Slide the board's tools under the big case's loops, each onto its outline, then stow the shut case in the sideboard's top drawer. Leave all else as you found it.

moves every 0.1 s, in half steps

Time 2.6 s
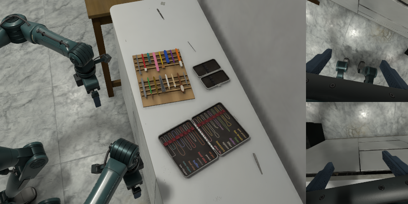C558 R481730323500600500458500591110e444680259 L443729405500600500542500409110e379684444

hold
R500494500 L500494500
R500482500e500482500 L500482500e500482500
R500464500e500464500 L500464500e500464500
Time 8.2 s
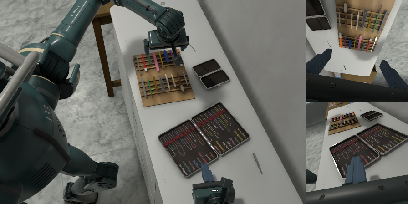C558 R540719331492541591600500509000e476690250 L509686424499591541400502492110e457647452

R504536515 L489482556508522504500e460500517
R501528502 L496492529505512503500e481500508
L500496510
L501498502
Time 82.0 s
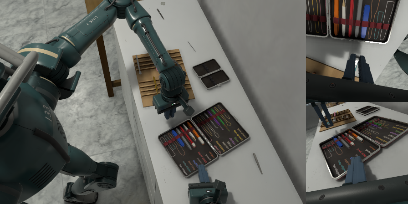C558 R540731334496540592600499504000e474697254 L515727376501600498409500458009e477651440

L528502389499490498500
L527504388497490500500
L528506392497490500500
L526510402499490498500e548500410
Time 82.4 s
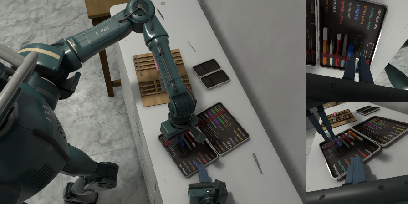C558 R540731334496540592600499504000e474697254 L521728353501600498413500451009e492650421

L519522425499492498500e534504428
L511534463
L504536492
L501520502
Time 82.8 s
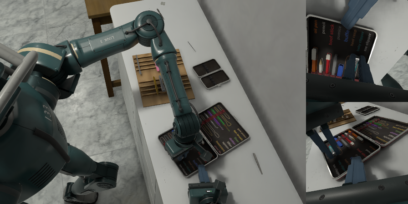C558 R540731334496540592600499504000e474697254 L524733343502600497415500448009e497652411

hold
hold
hold
L499506506501494502500
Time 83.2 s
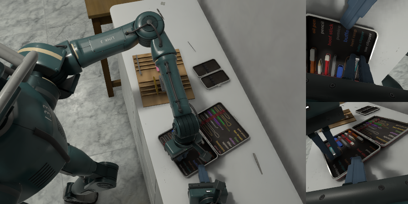C558 R540731334496540592600499504000e474697254 L523734343502600497415500448009e497653411

L496510511500488503500
L493510516498490501500
L490506519
L488502520
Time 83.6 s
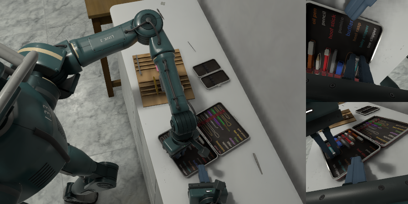C558 R540731334496540592600499504000e474697254 L522736347502600497418500443009e496653414

L486500521501500502500
L485502525504500502500
L483502529
L486500524
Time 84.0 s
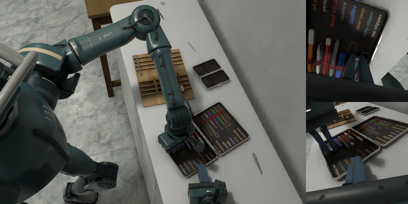C558 R540731334496540592600500504000e474697254 L518736352501600498418500443009e494653418

L490500519501498502500
L495502509
L498500504501500502510
L501500502501500502506
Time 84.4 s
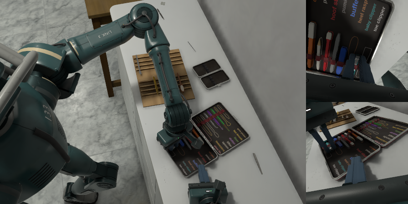C558 R540731334496540592600499504000e474697254 L517736354501600499418500443016e492653420

hold
hold
hold
hold
L500478500
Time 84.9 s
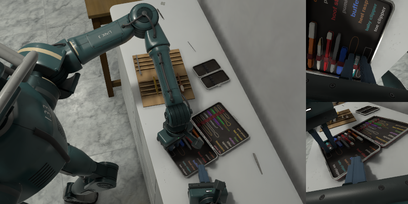C558 R540731334496540592600499504000e474697254 L517736354500600499418500442015e493653420

L501456507500502500500e489474512
L507448538500508500500e475472533
L512460572500514500500e460484558
L517478600500516500500
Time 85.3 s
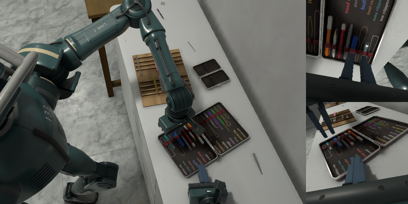C558 R540731334496540592600500504000e474697254 L519726364501600499415500448015e487649427

L517492610501518502500
L517500613501520502500
L518500611503520500500
L520500613503520500500e445510550
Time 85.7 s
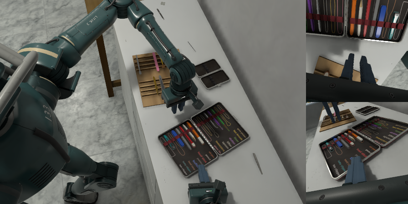C558 R540731334496540592600499504000e474697254 L522725387500600500408500461015e475652442

L518500611503520500500e447508543
L518500611500518500500
L518500611500518500500
L517502607503520500500
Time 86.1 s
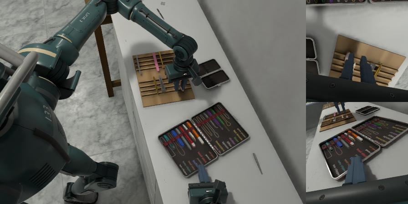C558 R540731334496540592600499504000e474697254 L525725411500600499404500473015e464655450

L516506595503518500500
L511518568503512500500
L507526538
L503522513
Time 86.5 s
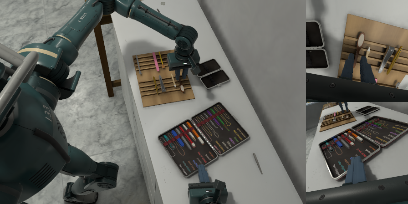C558 R540731334496540592600500504000e474697254 L527729423499600501402500480015e460658452

L501510504500502500500
L502502499
L502500499500500500500
L502502499
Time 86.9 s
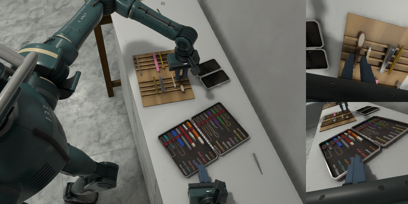C558 R540731334496540592600500504000e474697254 L527729423500600501402500481015e460658452

L500510497
L501520494
L501522494
L503516497e509496495
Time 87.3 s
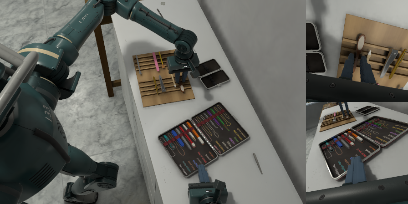C558 R540731334496540592600500504000e474697254 L527732422500600501402500481015e461658452

L503510500
hold
L500502500
L502500499500500500485
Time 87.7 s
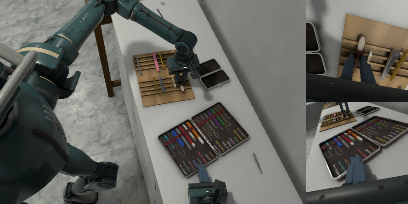C558 R540731334496540592600499504000e474697254 L527733422500600501402500481015e461658452

hold
hold
hold
L500498500
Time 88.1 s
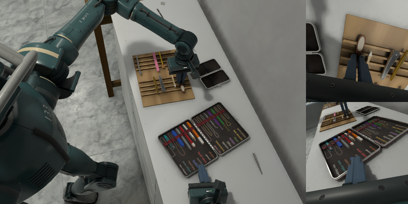C558 R540731334496540592600499504000e474697254 L527733422500600501402500481006e461658452

L500480500
L501462492500498500500
L500458462496494498500
L498468427493490498500
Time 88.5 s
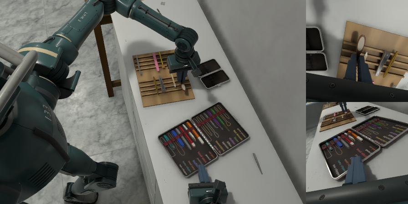C558 R540731334496540592600499504000e474697254 L527726417501600499402501478005e461657452

L497484404490488498500e527488483
L497496394489486496500e534486478
L497500392489486496500e537488475
L498500393489486496500e539486471
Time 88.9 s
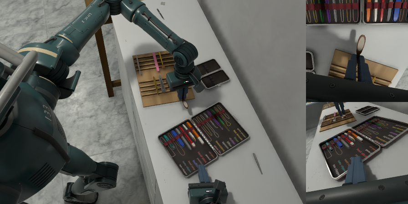C558 R540731334496540592600499504000e474697254 L527725395504600493405501469005e467654448

L498502393486486496500
L497502392486486496500
L497500392489486496500
L498500393489486496500e546488455
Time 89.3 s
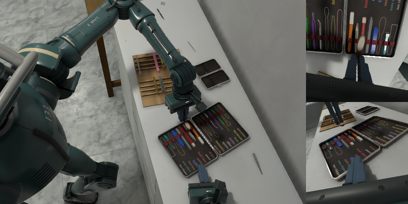C558 R540731334496540592600500504000e474697254 L526725373508599485409502459005e476652440

L498500393489486496500e546486449
L497502394489486496500e545492448
L497508404489486496500e541498449
L497518420490488498500e535504454
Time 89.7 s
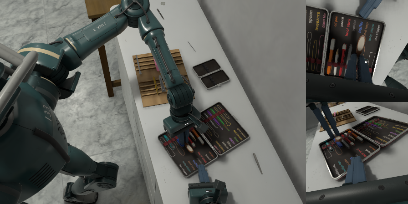C558 R540731334496540592600499504000e474697254 L525726352513597479414501450005e486650430

L501528453e523510468
L500534482497498500500e511512486
L502524499
hold
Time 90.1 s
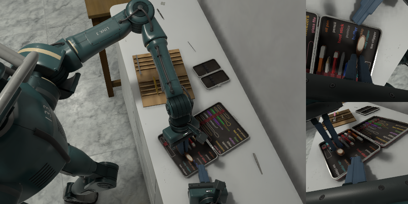C558 R540731334496540592600500504000e474697254 L525731348514596478415500448005e489652425

hold
hold
L499508506
L498514510
L493514513500498500500
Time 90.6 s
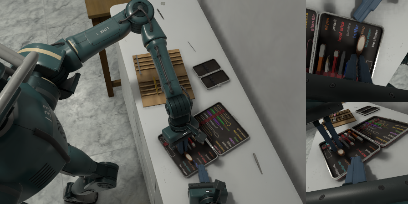C558 R540731334496540592600500504000e474697254 L525733349514597478414500448005e489653426

L493506513
L493502513
L494500512
L496500508
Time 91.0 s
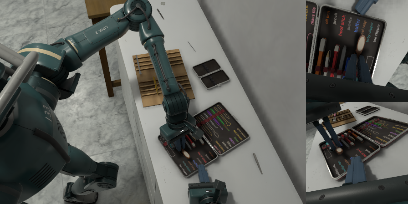C558 R540731334496540592600499504000e474697254 L523733352514596478415500448005e487653428

L500500503500500500510
L500502500500500500506
hold
hold
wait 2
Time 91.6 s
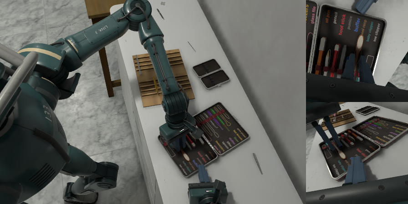C558 R540731334496540592600499504000e474697254 L523733352514596478415500447011e487654429

L510500484501500502489
L522500467504500502500
L529500456505500503500
L530500455505500503500
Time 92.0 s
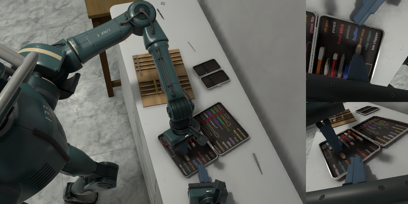C558 R540731334496540592600500504000e474697254 L527733346513597480415500447000e491653422

L527502457505500503500
L524502460504500502500
L519500472504500502500
L512502483
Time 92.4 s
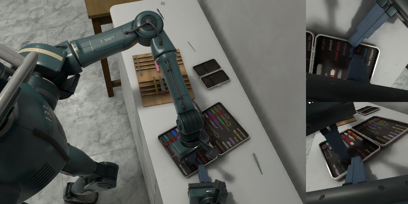C558 R540731334496540592600500504000e474697254 L532733338511598483415500448000e496654412

L506510492
L503516497
L500514503
L498506507
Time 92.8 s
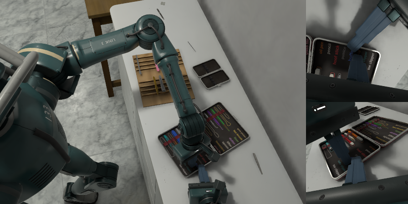C558 R540731334496540592600500504000e474697254 L532735337511598484415501448000e497655411

L491502515e494492512
L486500521
L483500524
L482502525
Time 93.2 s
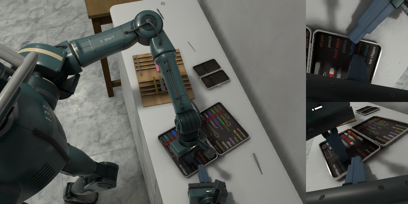C558 R540731334496540592600499504000e474697254 L530735341511598483415501447000e495654415

L485502520
L491502515
hold
hold
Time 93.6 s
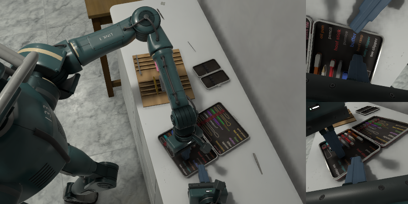C558 R540731334496540592600499504000e474697254 L527736344511598483415501447000e494654418

hold
L502482499
L501462502500502500517
L501450527501504502500
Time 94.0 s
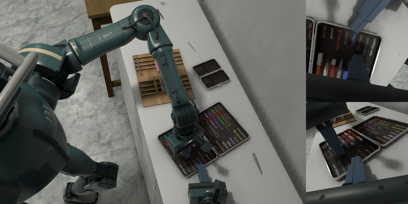C558 R540731334496540592600500504000e474697254 L528732344511598483415501448003e493652419

L497456559504508502500e469476548
L495472586507512502500
L492490602508516504500
L493500609508516504500
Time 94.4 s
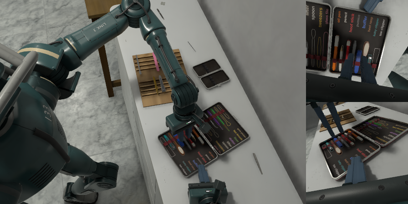C558 R540731334496540592600499504000e474697254 L526725360508599487411501455017e485650430

L493502609508514504500
L491502610508514504500e446506557
L493500609509516505500
L493498609510516502500
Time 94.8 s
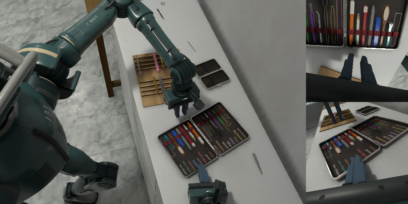C558 R540731334496540592600499504000e474697254 L524725383504600491406501465017e474652443

L493500609510514502500
L493502609508514504500
L495500607508514504500
L495502602508514504500
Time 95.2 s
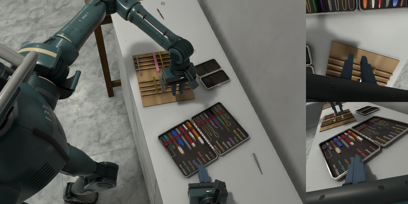C558 R540731334496540592600500504000e474697254 L522725406501600497403501475017e462656451

L495506592508514504500
L495518563507510502500
L498528533
L500522510e503498497
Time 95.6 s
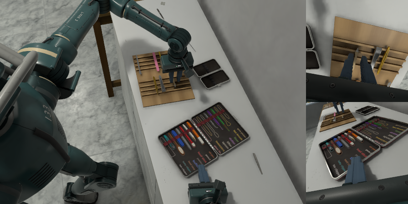C558 R540731334496540592600499504000e474697254 L521728419500600500402500482017e456659454

hold
hold
hold
L502512496500498500500
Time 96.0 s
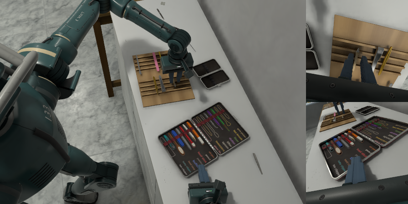C558 R540731334496540592600499504000e474697254 L521729420500600501402500482017e456658454

L505520493500496500500
L503522495500496500500
L502516496
L502510499500498500500
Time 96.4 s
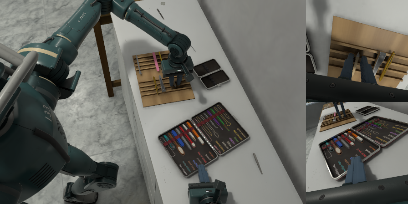C558 R540731334496540592600499504000e474697254 L522733419500600501402500480017e458658454

L502504499
hold
L502500499500500500483
hold
hold
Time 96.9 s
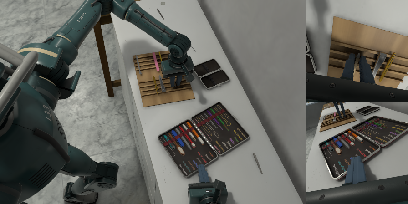C558 R540731334496540592600499504000e474697254 L522733419500600501402500479013e458658453

hold
L500498500
L502478499
L508460494
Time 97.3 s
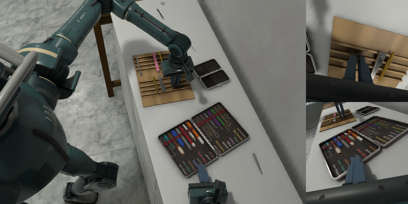C558 R540731334496540592600500504000e474697254 L522731419500600501402500479007e458658454

L534460472494494499500
L564470448490488498500
L581484432489486496500
L587496427488484494500
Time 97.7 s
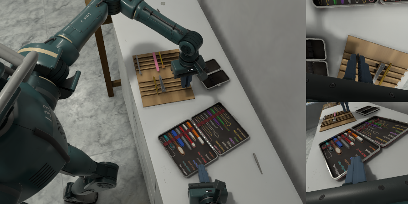C558 R540731334496540592600500504000e474697254 L533724409502600496404500473007e467655448

L589502425487484493500
L589500425487484493500e566492439
L587500427488484494500
L588498428488484494500
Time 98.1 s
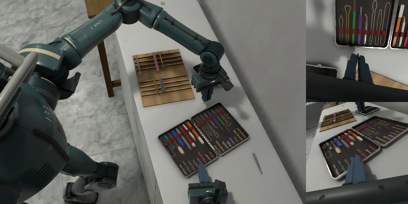C558 R540731334496540592600499504000e474697254 L549725396506599488407501463007e482654435

L588500428488484494500
L587502429487484493500
L582506433488484494500
L568514444491486495500e536518427
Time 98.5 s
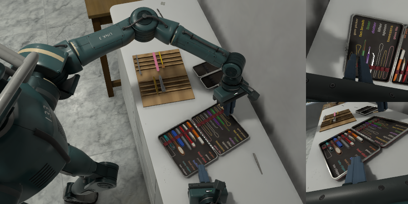C558 R540731334496540592600499504000e474697254 L569725379512597479413500451007e494658419

L545528466
L521538488497498497500
L506528501
hold
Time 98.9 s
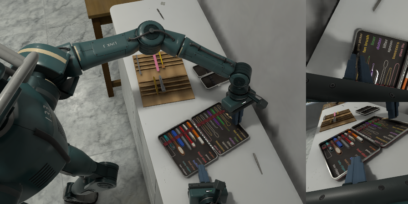C558 R540731334496540592600500504000e474697254 L575730375515596477415501448007e497662412

hold
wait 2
L498502501
hold
hold
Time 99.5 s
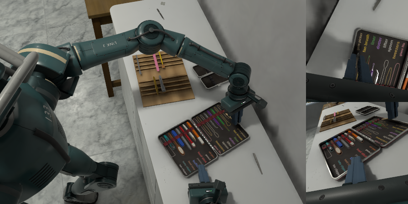C558 R540731334496540592600499504000e474697254 L575730375515596477414501448007e497662412

hold
L499508506
L495514509
L493512513
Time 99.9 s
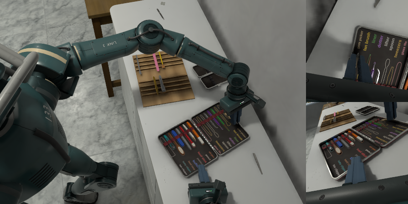C558 R540731334496540592600500504000e474697254 L574732376515596477414501448007e497662413

L491506515
L493502513
L494502512
hold
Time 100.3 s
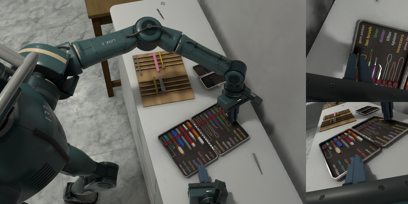C558 R540731334496540592600499504000e474697254 L572732379515596477415501448007e495662416

L500500503500500500510
L500500500501500502506
hold
L500502500
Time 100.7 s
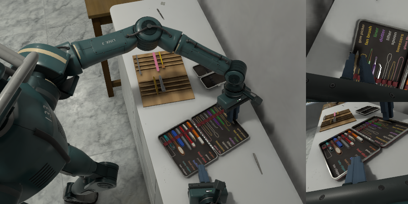C558 R540731334496540592600499504000e474697254 L572732379514596477414500448013e495662416

hold
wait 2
L509502482504500502487
L518502468509500505500
L519504464508500506500
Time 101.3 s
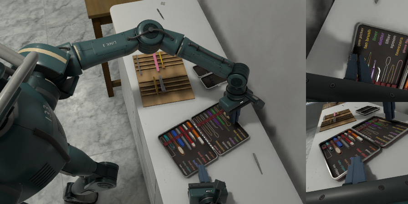C558 R540731334496540592600499504000e474697254 L574732376513597480414501448001e497663411

L514506473507498505500
L509514485
L503520495
L500518503
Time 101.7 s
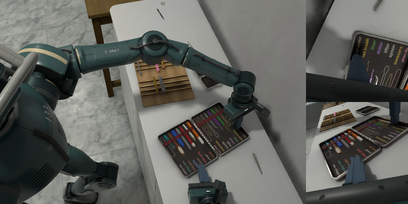C558 R540731334496540592600499504000e474697254 L576735372511598483415500448000e500665404

L496508508
L493502516
L488502523
L486502527
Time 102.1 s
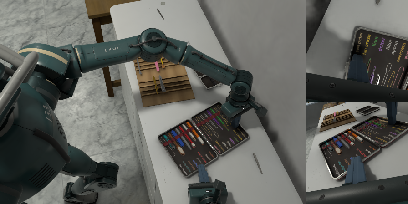C558 R540731334496540592600500504000e474697254 L574736375511598483415500448000e499665408

L486502527e493486529
L486502521e490486523
L491502515e495494517
hold
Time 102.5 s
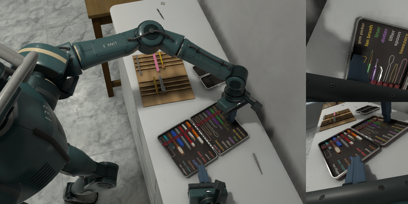C558 R540732334496540592600500504000e474697254 L571736379511598483415500447000e497663413

L500502503
hold
hold
L502480499
L498460501501502502512
